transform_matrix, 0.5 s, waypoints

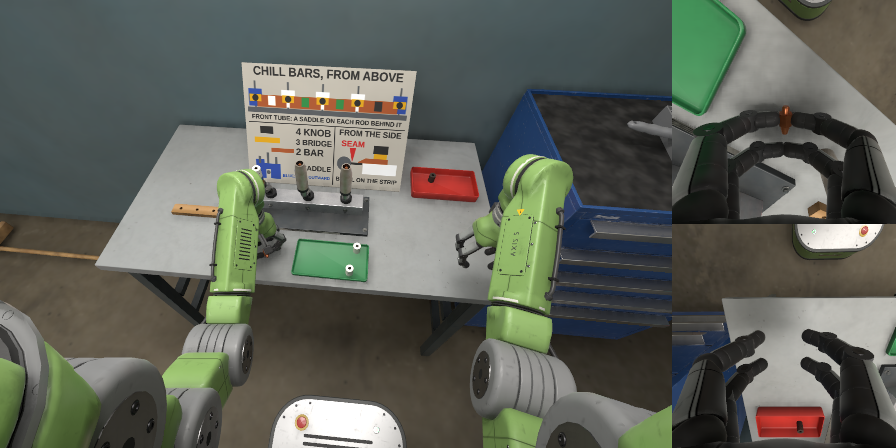R 473 -287 883, 0 0 -100, -1 100 0, 40, tips 18 -28 147, 18 28 147, -18 28 146, -18 -28 146. L 511 236 778, 3 1 -100, -56 83 -1, 9, tips 18 13 130, 18 -11 130, -18 -6 129, -18 6 129. Base. Head 5 55. Camera 106 6 1505, 57 5 -82, 9 -100 0
right matrix: -1.000 -0.010 0.003 0.473 -0.010 1.000 0.000 -0.287 -0.003 0.000 -1.000 0.883; gripper: 0.040; thumb: 0.018 -0.028 0.147; index: 0.018 0.028 0.147; middle: -0.018 0.028 0.146; ring: -0.018 -0.028 0.146
left matrix: -0.827 -0.561 0.028 0.511 -0.561 0.828 0.009 0.236 -0.028 -0.008 -1.000 0.778; gripper: 0.009; thumb: 0.018 0.013 0.130; index: 0.018 -0.011 0.130; middle: -0.018 -0.006 0.129; ring: -0.018 0.006 0.129
base: 0.000 0.000 0.000
head: 0.086 0.959

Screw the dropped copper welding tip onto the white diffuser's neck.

right matrix: -1.000 -0.010 0.003 0.473 -0.010 1.000 -0.001 -0.287 -0.003 -0.001 -1.000 0.884
left matrix: -0.669 -0.558 0.492 0.531 -0.452 0.830 0.327 0.234 -0.591 -0.003 -0.807 0.880; gripper: 0.000; thumb: 0.018 0.006 0.126; index: 0.018 -0.001 0.124; middle: -0.018 0.002 0.124; ring: -0.018 -0.002 0.124
head: 0.087 0.959
